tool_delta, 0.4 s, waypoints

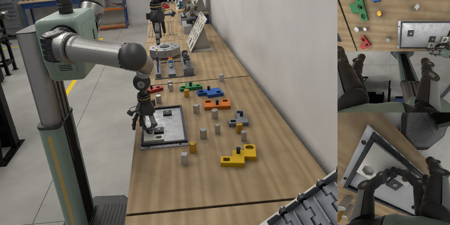R -162 724 1377, 0 100 -1, -72 1 69, 8, tips 0 -15 144, 23 77 145, 0 11 146, -23 78 145. L -86 391 1740, 0 100 0, -5 0 -100, 126, tips 0 76 145, 23 -102 129, 0 -74 147, -23 -102 129. Base. Camera 772, -4 42 90, 100 9 0

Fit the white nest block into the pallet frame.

R500500500500500500507t500496500i500501500m500504501r500500500 L500500500t500500500i500500500r500500500 B500500500
